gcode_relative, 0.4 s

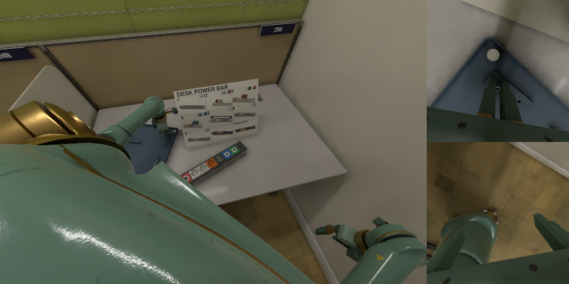R 358 -311 801, 0 0 -100, 0 -100 0, 110. L 339 555 779, 0 -1 -100, -54 -84 1, 8. Base. Head 37 56. Camera 103 44 1424, 45 34 -83, 61 -80 0

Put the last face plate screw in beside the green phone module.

T2 G91 G1 X0.2 Y0.0 Z13.7 A0.0 B0.0 C0.0 S0.0
